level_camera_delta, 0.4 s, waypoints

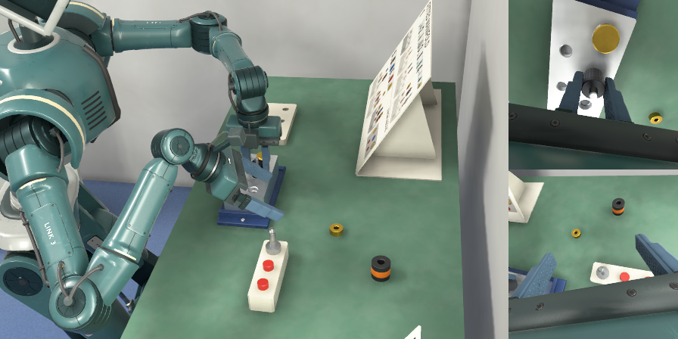R -31 764 998, 76 64 12, 15 0 -99, 110. L -61 858 1220, 0 100 -1, 98 0 -20, 28. Base. Camera 1799, -5 58 82, 100 8 0

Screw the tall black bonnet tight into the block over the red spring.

R500500500 L500501500500597500488
